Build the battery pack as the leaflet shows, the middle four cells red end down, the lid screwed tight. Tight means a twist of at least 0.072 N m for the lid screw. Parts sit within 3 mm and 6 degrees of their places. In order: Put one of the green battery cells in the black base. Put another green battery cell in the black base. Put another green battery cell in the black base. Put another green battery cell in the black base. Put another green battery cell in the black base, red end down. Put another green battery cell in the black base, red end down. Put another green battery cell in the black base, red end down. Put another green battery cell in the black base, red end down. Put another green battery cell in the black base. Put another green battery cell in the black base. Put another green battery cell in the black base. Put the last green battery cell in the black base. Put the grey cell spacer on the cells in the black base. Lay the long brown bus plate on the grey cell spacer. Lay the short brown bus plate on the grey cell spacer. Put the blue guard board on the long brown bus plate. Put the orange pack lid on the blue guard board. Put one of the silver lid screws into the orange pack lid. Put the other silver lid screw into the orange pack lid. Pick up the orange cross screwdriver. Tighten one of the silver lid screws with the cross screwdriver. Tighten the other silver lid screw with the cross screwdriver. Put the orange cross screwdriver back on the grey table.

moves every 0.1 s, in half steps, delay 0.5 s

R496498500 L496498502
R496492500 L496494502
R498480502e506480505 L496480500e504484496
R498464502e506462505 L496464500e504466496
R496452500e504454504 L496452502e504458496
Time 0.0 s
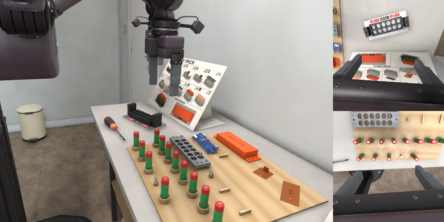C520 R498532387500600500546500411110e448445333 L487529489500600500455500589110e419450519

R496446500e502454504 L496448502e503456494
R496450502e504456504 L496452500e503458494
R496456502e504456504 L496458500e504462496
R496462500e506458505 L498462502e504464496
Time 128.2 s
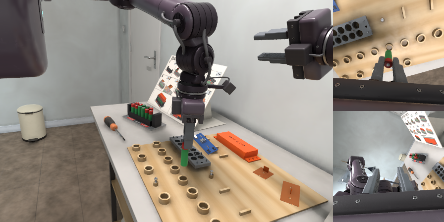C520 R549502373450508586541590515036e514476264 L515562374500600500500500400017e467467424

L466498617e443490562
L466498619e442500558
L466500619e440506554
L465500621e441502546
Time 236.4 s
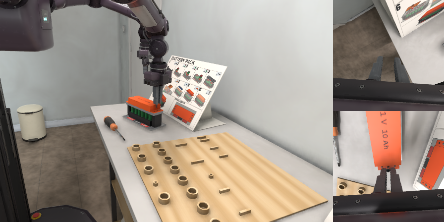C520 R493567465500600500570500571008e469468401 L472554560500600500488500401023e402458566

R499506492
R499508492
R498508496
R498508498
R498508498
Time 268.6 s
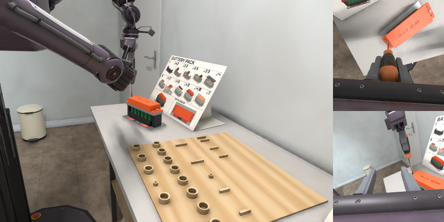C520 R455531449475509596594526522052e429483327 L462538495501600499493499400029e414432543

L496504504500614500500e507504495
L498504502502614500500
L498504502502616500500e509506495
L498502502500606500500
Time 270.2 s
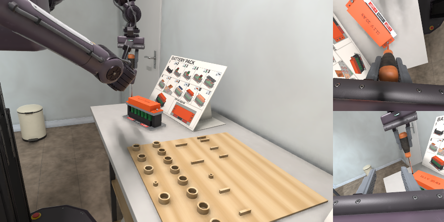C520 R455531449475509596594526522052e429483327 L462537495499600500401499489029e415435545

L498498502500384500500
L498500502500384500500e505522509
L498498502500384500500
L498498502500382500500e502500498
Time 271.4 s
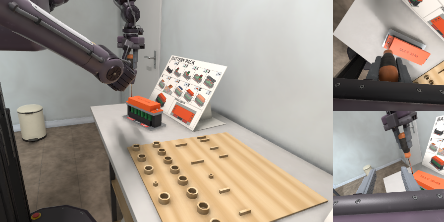C520 R455531449475509596594526522052e429483327 L462537495501600500594499466029e416444550

L496504502500382500500
L498506502500400500500e506514505
L498506502500480500500
L496506502500560500500
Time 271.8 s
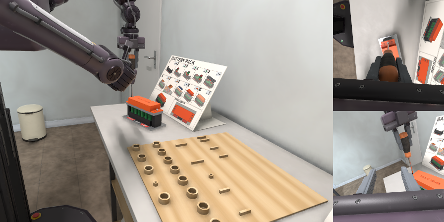C520 R455531449475509596594526522052e429483328 L462537496501600501585499552029e416443549

L496506502500560500500
L498504502500524500500
hold
hold
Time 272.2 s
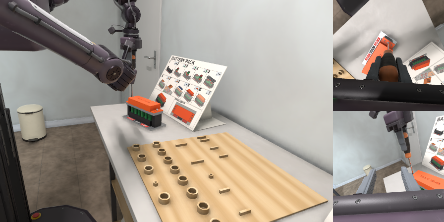C520 R455531449475509596594526522052e429483327 L462538495500600501527499596029e417444549

L496504502500548500500e498490496
L496504502500596500500
L496504502500614500500e497482492
L496504502500616500500
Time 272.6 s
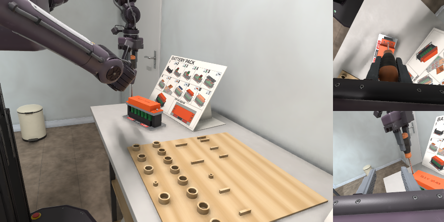C520 R455531449475509596594526522052e429483328 L462538495501600501556499583029e417443549

L496504502500614500500e497480490
L496504502500614500500
L498504502500616500500e499480486
L498504502500616500500
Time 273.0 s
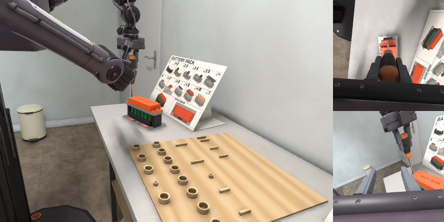C520 R455531449475509596594526522052e429483328 L462538495501600501587499550029e416441548

L496504502500614500500e500478482
L496504502500614500500e501490488
L496504502500616500500
L496504502500610500500e504504498
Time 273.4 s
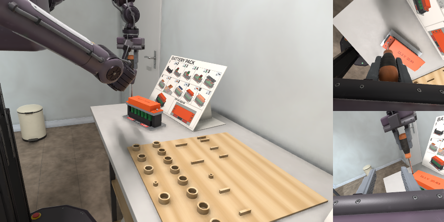C520 R455531449475509596594526522052e429483328 L462538495502600500594498466029e415437546

L496504502500584500500e508514505
L496504502500554500500
L496504504500542500500
L496504504500540500500
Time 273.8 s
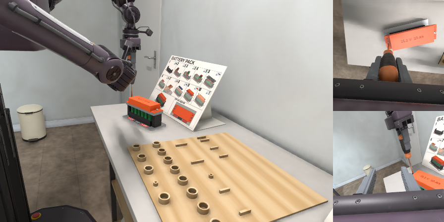C520 R455531449475509596594526522052e430483328 L462538495501600499536499407029e414432543

L496504502500538500500
L496504502500538500500
L496504502500540502500e506508499
L496504502500540502500e508514505
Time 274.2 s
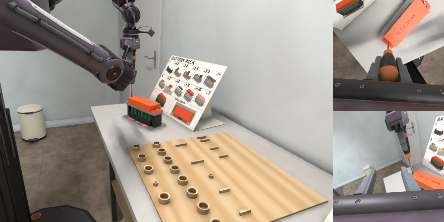C520 R455531449475509596594526522052e429483328 L462538495501600499481499402029e415433544

L496504504500538500500
L496504504500538500500
L496504504500538500500
L496504502500544500500
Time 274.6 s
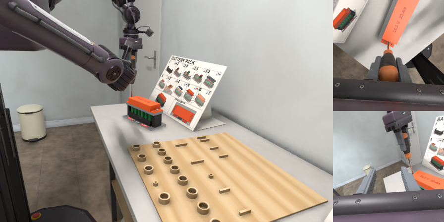C520 R455531449475509596594526522052e429483328 L462538495500600499454499411029e414431543

L498504502500570500500e508508497
L498504502502600500500e508508497
L498504504500612500500e506508499
L496504504500614500500
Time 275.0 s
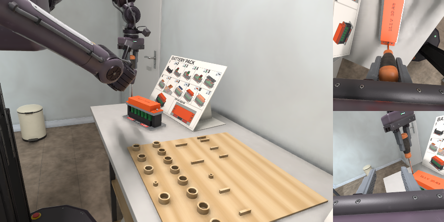C520 R455531449475509596594526522052e429483328 L462538495500600499430499428029e414432543

L496504504500616500500e506504497
L496502502500606500500
L498498502500554500500
L498494502500498500500
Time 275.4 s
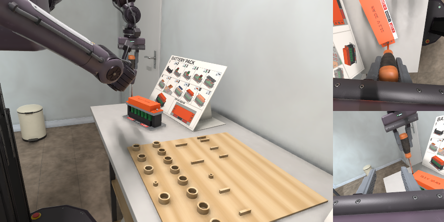C520 R455531449475509596594526522052e430483328 L462538495499600500402499480029e415432543

L498492502500472500500
L496494502500460500500
L496498502500430500500
L498500502500398500500
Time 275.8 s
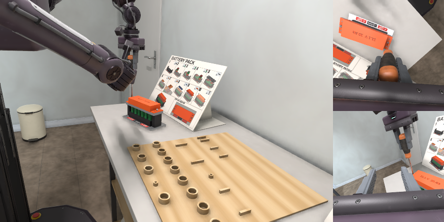C520 R455531449475509596594526522052e430483328 L462538495500600500415500553029e415432542

L498500502500386500500
L496500502500384500500
L498498502500384500500e505524511
L496498500500382500500
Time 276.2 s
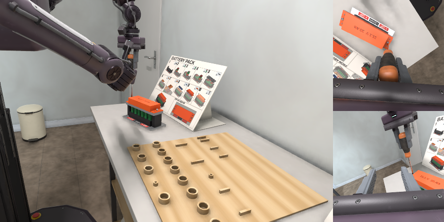C520 R455531449475509596594526522052e429483327 L461537495499600500405499530029e415432543

L496498500500382498500e502510504
L498500502500384500500
L498498502500384500500
L496500502500384500500e503518508
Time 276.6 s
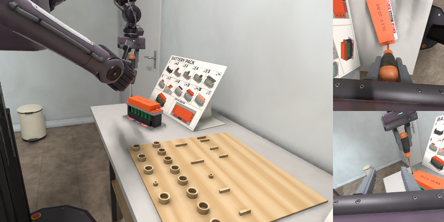C520 R455531449475509596594526522052e429483327 L462537495499600499415499447029e416438547

L498500502500384500500
L498498502500382500500e502500498
L496498500500382500500e502496496
L496498500500384500500e502496496
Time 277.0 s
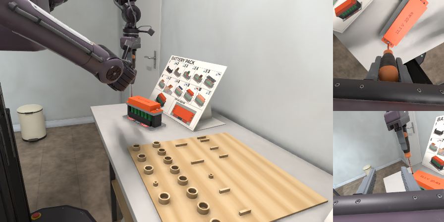C520 R455531449475509596594526522052e429483327 L462537495500600499488499401029e416442549

L496498502500384500500e502496496
L498498502500382500500
L498500502500382500500e505500494
L498500502500384500500e503494494
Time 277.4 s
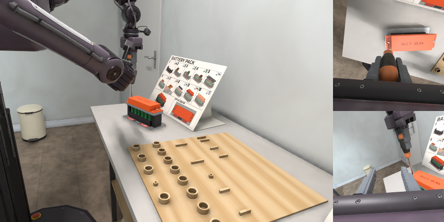C520 R455531449475509596594526522052e429483327 L462537496501600499570499429029e416444550

L498498502500384500500e502496496
L496498500500382500500e502498496
L496502500500382500500
L496508502500400500500e506516505
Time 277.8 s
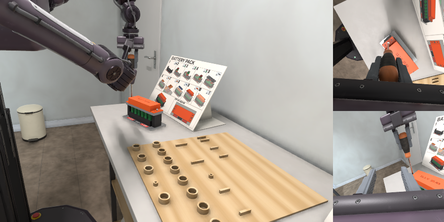C520 R455531449475509596594526522052e429483328 L462537495501600500599499510029e416444550

L498506502498480500500e504502496
L498506504500560500500
L496506502500560500500
L496506502500524500500
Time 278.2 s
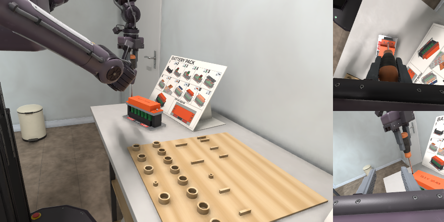C520 R455531449475509596594526522052e429483327 L462537495500600501554499584029e417443549

hold
hold
L498504502500550500500
L498504502500598500500e499484492
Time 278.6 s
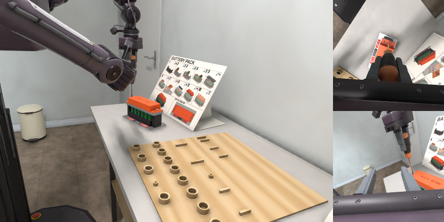C520 R455531449475509596594526522052e429483328 L462538495501600501552499585029e417444549

L496504502500614500500
L496504502500614500500e497480490
L496504502500616500500
L496504502500614500500
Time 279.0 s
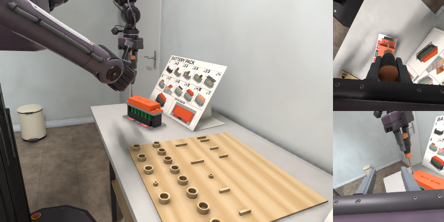C520 R455531449475509596594526522052e429483328 L462538495501600501560499580029e417443549

L496504502500614500500e499478486
L496504502500616500500
L496504502500616500500
L496504502500616500500
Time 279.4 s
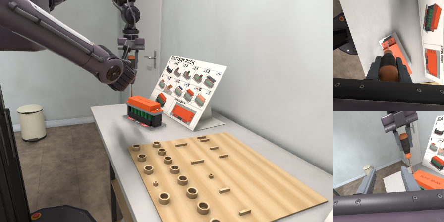C520 R455531449475509596594526522052e429483328 L462538495501600500600499509029e416439547

L496504502500616500500e501494492
L496504502500616500500
L496504502500614500500e506506499
L496504502500614500500
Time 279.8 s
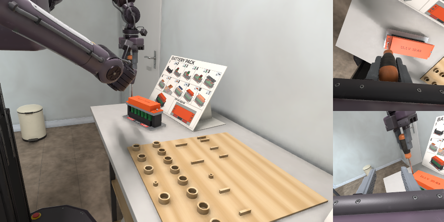C520 R455531449475509596594526522052e430483328 L462538495501600499571499430029e415435545

L496504504500616502500e506508501
L496504504500616500500
L496504504500614500500e504504498
L496504502500614500500
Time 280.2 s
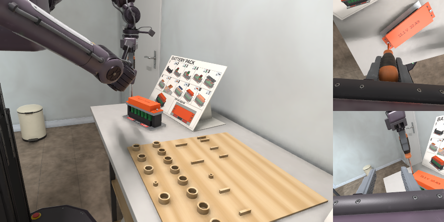C520 R455531449475509596594526522052e429483328 L462538495500600499493499400029e414432543

L498504502500616500500e508506497
L498504502500616500500
L498504504500616500500e504504496
L496502502500606500500
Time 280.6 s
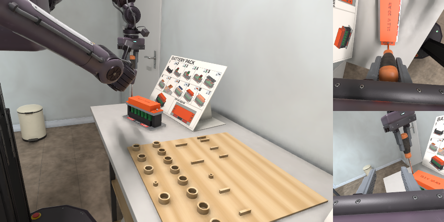C520 R455531449475509596594526522052e429483328 L462538495500600499420499440029e415432543

L496498502500554500500e502502498
L496492502500498500500
L498492502500472500500
L496496502500460500500
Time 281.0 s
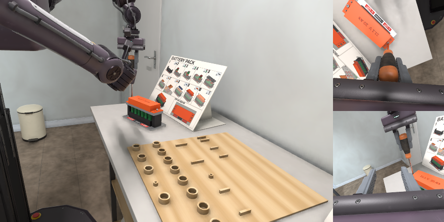C520 R455531449475509596594526522052e430483328 L462538495499600500402499522029e415432542

L496498502500430500500
L498500502500400500500
L498500502500386500500
L498500502500382500500e505522513
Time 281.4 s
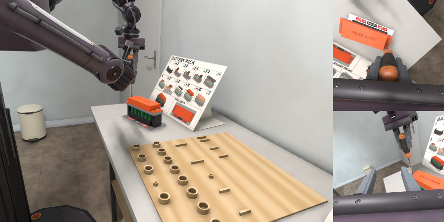C520 R455531449475509596594526522052e429483327 L462537495499600500412499547029e415432543

L498498502500384498500
L496498500500384498500e503518508
L496498500500384500500e501512506
L496498502500382500500
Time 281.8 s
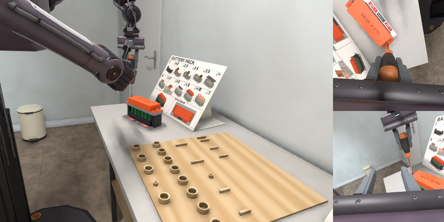C520 R455531449475509596594526522052e429483327 L462537495499600500401499489029e415436545

L498500502500382500500
L498500502500384500500e505520509
L498498502500384500500e502506504
L496498502500382500500e500496498
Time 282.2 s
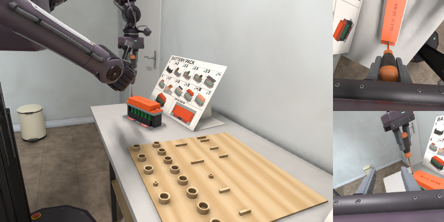C520 R455531449475509596594526522052e429483327 L462537495500600499447499415029e416440548

L496498500500382500500
L498498500500384500500e502496496
L498500502500382500500e502494496
L498498502500384498500e502500498
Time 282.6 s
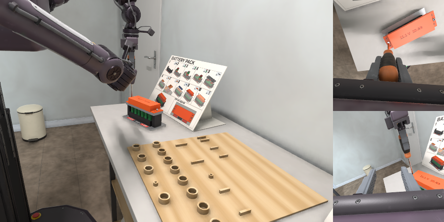C520 R455531449475509596594526522052e429483327 L462537495500600499532499405029e416444550

L496498502500384500500e502498496
L496498502498382500500e502502498
L498498502500382500500e502498498
L498500502500384500500e505498494
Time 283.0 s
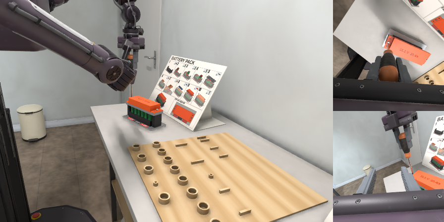C520 R455531449475509596594526522052e429483327 L462537495501600500594499466029e416444550

L498504500500384500500
L496508500500398500500e508520503
L496506502500480500500e502504500
L496506504500560500500
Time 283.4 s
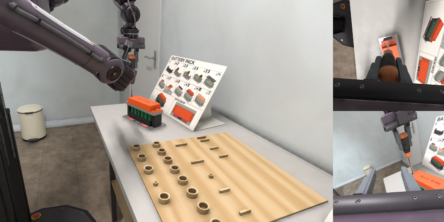C520 R455531449475509596594526522052e429483327 L462537496501600500585499552029e416444550

L498506504500560500500
L498504502
hold
L498504502500502500500
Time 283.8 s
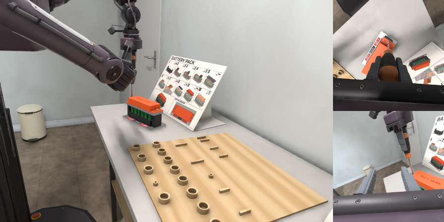C520 R455531449475509596594526522052e429483327 L462538495500600501527499596029e417445549

hold
hold
L496504502500550500500e500490496
L496504502500598500500
